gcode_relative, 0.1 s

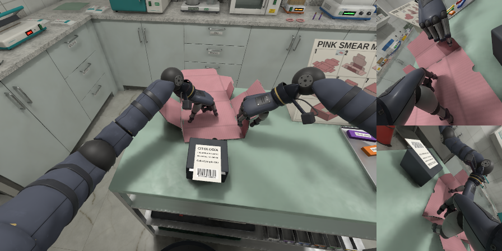R 529 -208 928, 17 1 -98, 0 100 2, 14, tips 15 26 125, 15 67 125, 6 43 74, -10 40 66, -22 39 59. L 605 -61 886, 3 -4 -100, -28 96 -5, 69, tips 15 10 124, 15 -103 125, 6 -44 74, -10 -41 66, -21 -39 60. Base. Head 0 49. Camera 127 1 1381, 66 0 -75, 0 -100 0

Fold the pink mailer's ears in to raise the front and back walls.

T1 G91 G1 X0.0 Y0.0 Z0.0 A0.0 B0.0 C0.0 S11.9
T1 M100 (thumb) 0.1 3.1 0.0
T1 M100 (index) 0.1 -2.7 0.0
T2 G91 G1 X0.0 Y0.0 Z0.0 A0.0 B0.0 C0.0 S54.1
